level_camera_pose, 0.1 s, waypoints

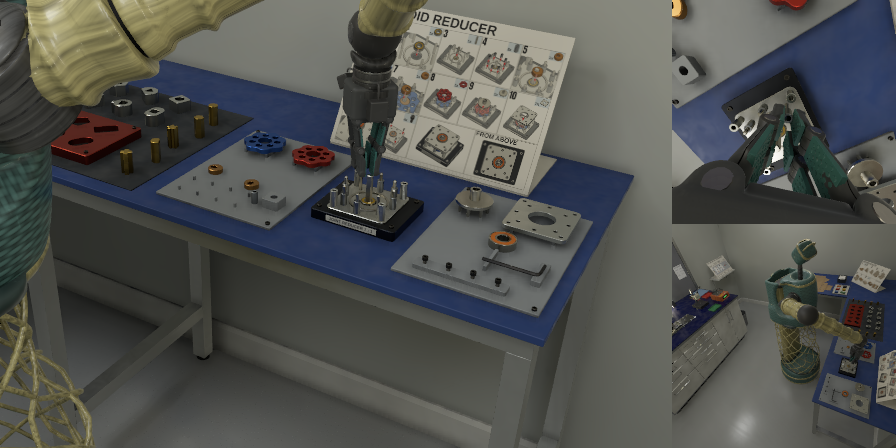R 80 641 1336, 0 100 0, 96 0 29, 11. Base. Camera 722, 2 50 87, 100 -5 0
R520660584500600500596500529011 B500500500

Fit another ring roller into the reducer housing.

R520664584500600500596500529000 B499500500
